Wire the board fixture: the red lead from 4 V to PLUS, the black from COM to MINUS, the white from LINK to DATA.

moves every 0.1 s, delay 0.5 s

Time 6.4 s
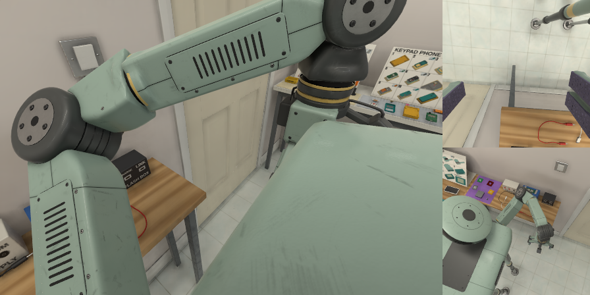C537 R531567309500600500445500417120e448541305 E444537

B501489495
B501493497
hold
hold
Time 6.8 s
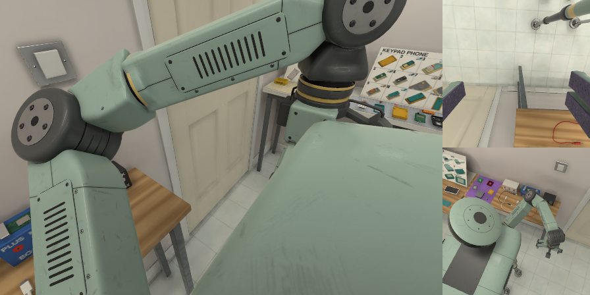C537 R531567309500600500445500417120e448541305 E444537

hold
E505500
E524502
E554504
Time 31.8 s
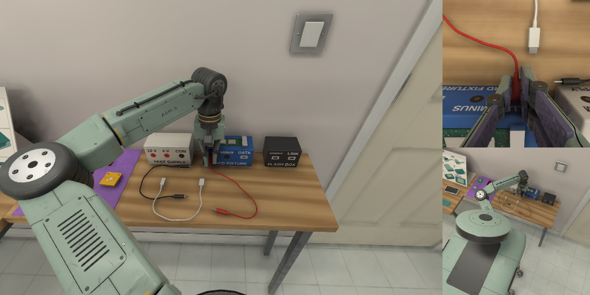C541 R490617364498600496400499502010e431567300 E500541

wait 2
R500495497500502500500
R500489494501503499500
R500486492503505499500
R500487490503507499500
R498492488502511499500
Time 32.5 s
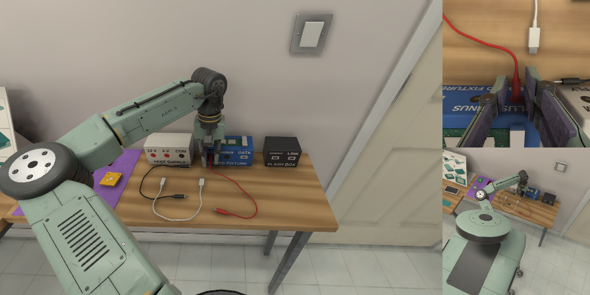C541 R490617364498600496400499502022e431567300 E500541

R497496487501514499500
R495499487500515500500
R494500487499515500500e493501490
R492500487499515500500
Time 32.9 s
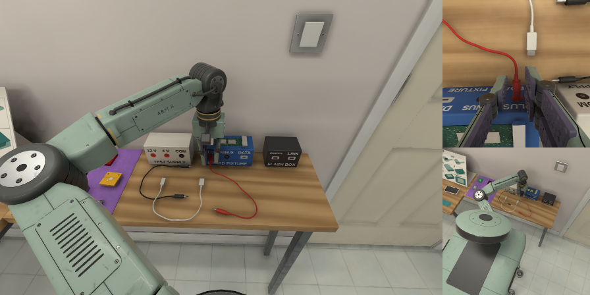C541 R491613361499600499400499508022e429566298 E500541

R491500486500515500500e492494485
R490500485500516500500e491488481
R490500485500515500500
R490500485499515500500
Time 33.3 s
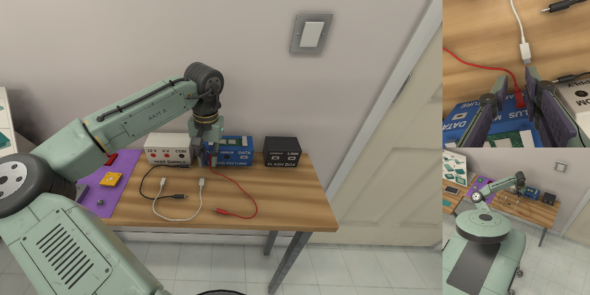C541 R489611355500600500404500528022e426567294 E500541

R491500485499515500500
R491499485500515500500e492503485
R490499485500516500500
R489500486499515500500e493496482
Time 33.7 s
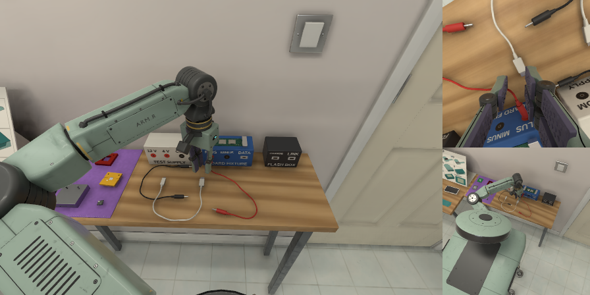C541 R485612349500600500413500549022e422565287 E500541

R490501486499515500500e495489480
R491500485500515500500
R492500484500515500500
R492502484500515500500e493506484
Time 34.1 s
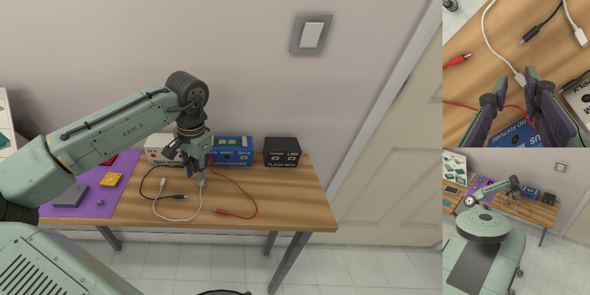C541 R481611343500600500426500567022e418567281 E500541

R492504484500515500500
R492507485499515500500
R492509486499516500500e495502483
R492510486500515500500e497493479
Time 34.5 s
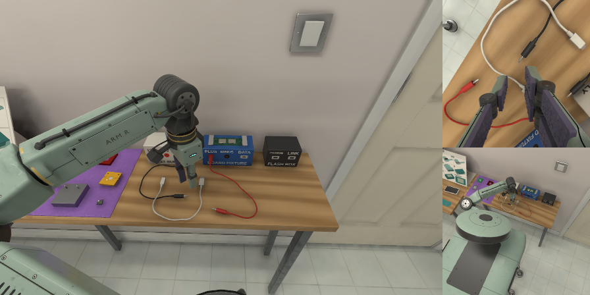C541 R477611336500600500443500582022e416564273 E500541

R492511485500515500500
R492511485500515500500e496508482
R493512486500515500500
R494512487500514500500
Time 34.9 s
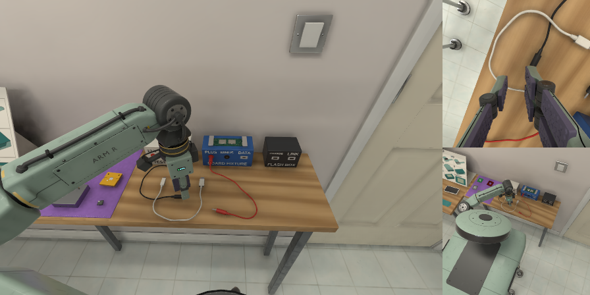C541 R473614330500600500463500593022e413569266 E500541

R495512488499512500500
R496509490499509500500
R497506494500506500500
R499503497
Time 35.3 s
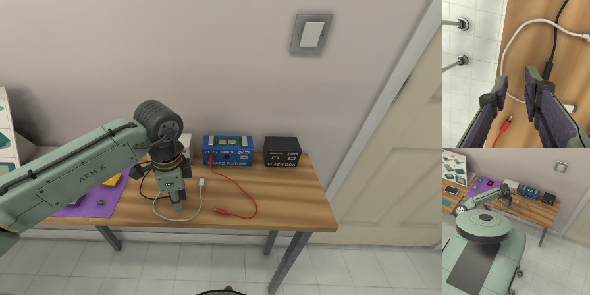C541 R470618323500600500486500599022e411569257 E500541

R500501499
hold
hold
R500501500
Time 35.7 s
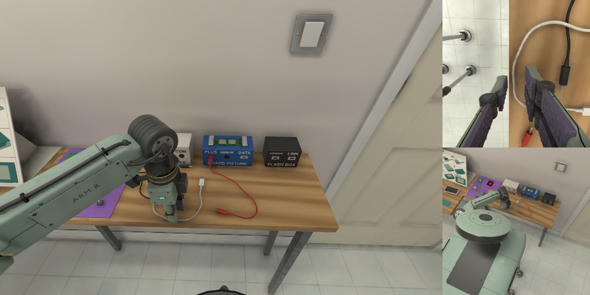C541 R468623319500600500502500600022e409574252 E500541

R500504500
R500506500
R500506500
R500505501
R500505501
R500504500
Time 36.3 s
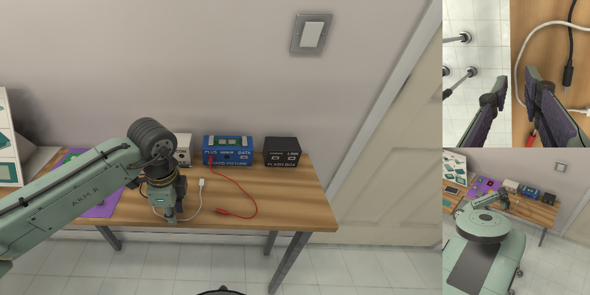C541 R468623318500600500503500600022e409575251 E500541

R500503500
hold
R500501500
hold
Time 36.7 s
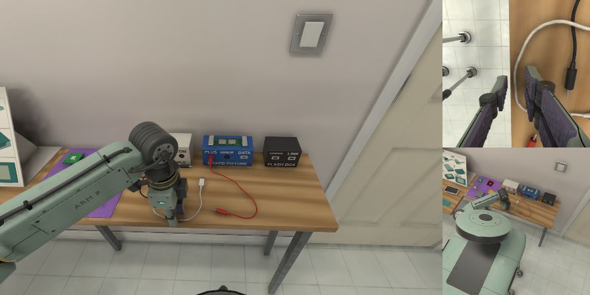C541 R468626319500600500503500600022e409576251 E500541

R500501499
R500502499
R500502500
hold
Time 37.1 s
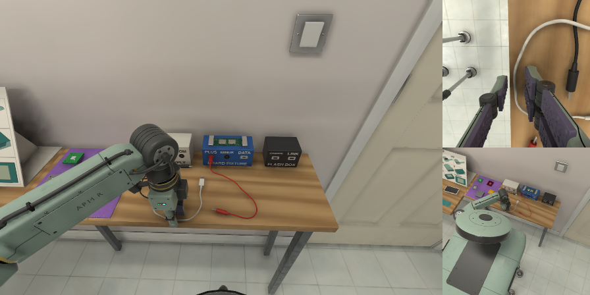C541 R468627318500600500503500600022e409577251 E500541

R500500500
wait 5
R501490500
R501482501
R500486501
R500495500
hold
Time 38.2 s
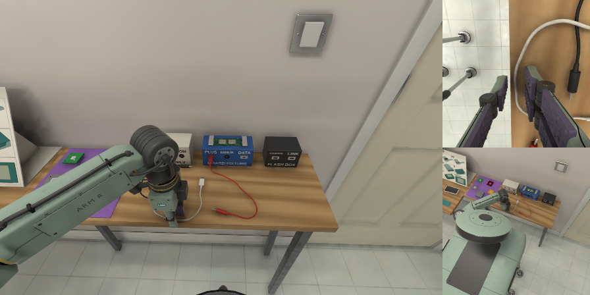C541 R468628318500600500503500600022e409578250 E500541

hold
R500501500
R500502500
R500503500
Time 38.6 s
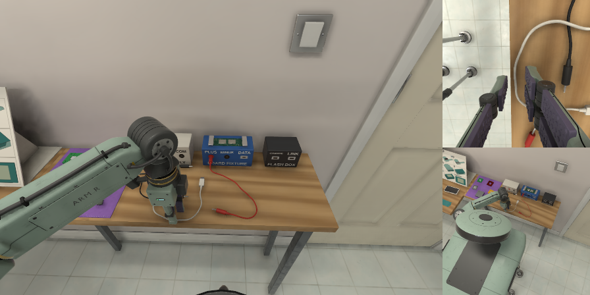C541 R468623319500600500503500600022e409575251 E500541

R500504500
R500504500
R499505500
R499506500
R499506500
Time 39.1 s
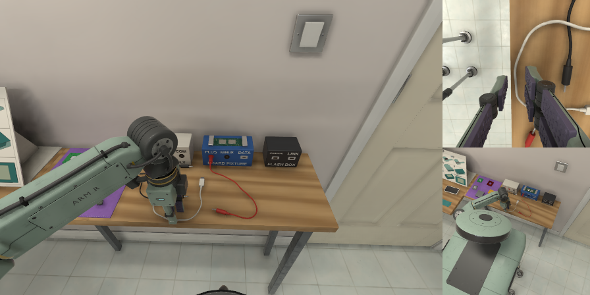C541 R468623318500600500503500600022e409576251 E500541

R500505500
R500504500
R500503500
hold
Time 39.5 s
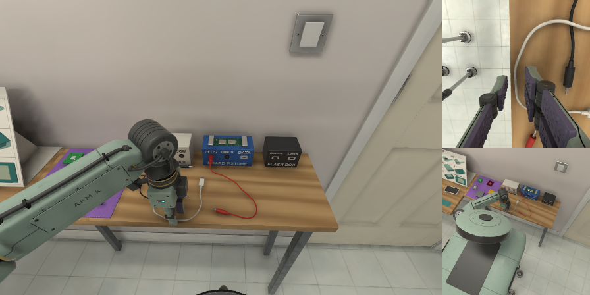C541 R468625318500600500503500600022e409577251 E500541

R500501500
R500501500500500500477
hold
hold
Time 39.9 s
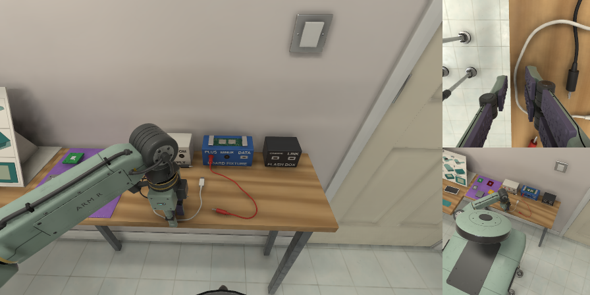C541 R468627318500600500503500600022e409578251 E500541

hold
hold
hold
hold
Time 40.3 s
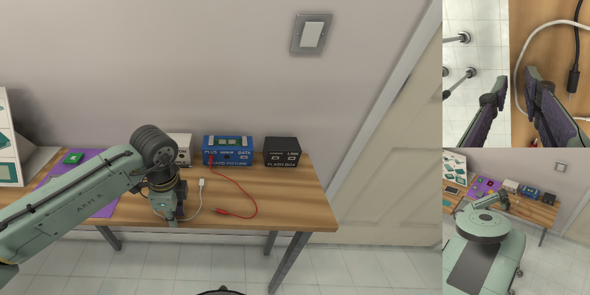C541 R468627318500600500503500600022e409578251 E500541

hold
hold
hold
hold
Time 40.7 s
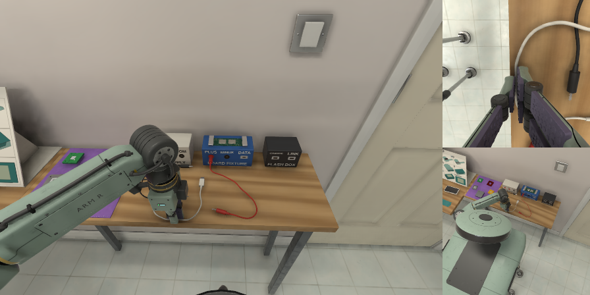C541 R468627318500600500503500600001e409578251 E500541

hold
R500500500
hold
hold
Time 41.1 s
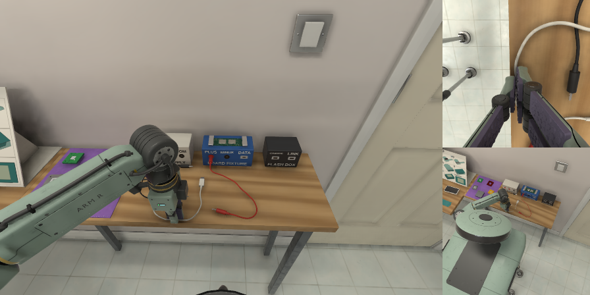C541 R468627318500600500503500600000e409578251 E500541

hold
hold
R500496500
R500492501
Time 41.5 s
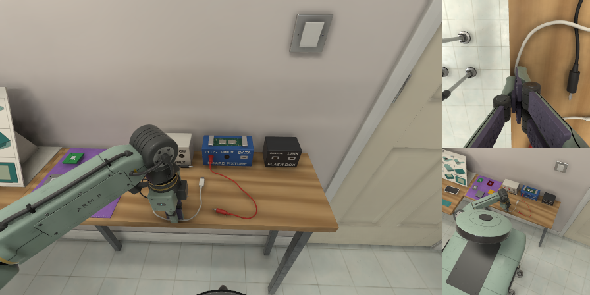C541 R468627318500600500503500600000e409578251 E500541

R500491502
R500493502
R500502499
hold
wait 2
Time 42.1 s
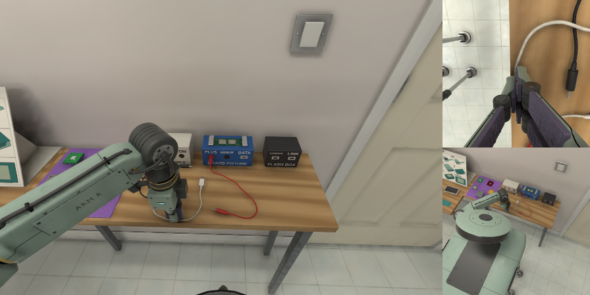C541 R468626318500600500503500600000e409578251 E500541

hold
R500500500500500500514
R500500500500500500513
hold
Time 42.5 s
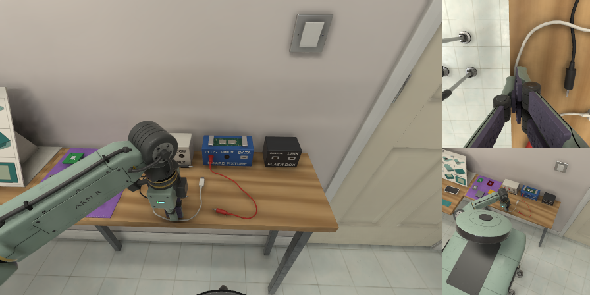C541 R468625318500600500503500600000e409578251 E500541

hold
hold
hold
R500501501
R500503501
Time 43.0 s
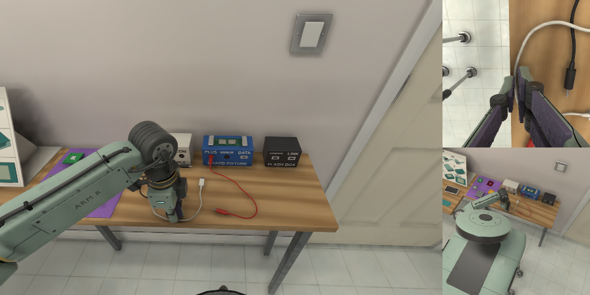C541 R468625318500600500503500600007e409578251 E500541

R500504501
R500505500
R500504499
hold
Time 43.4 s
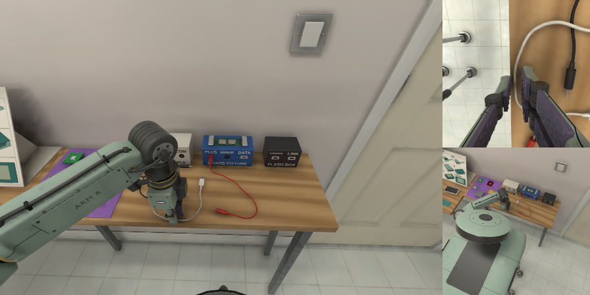C541 R468625318500600500503500600013e409578251 E500541

R500501500
hold
R500500500
hold
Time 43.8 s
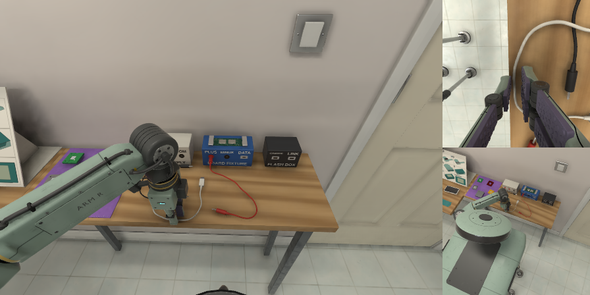C541 R468627319500600500503500600013e409578251 E500541

R500501500
hold
R500502500
R500502500
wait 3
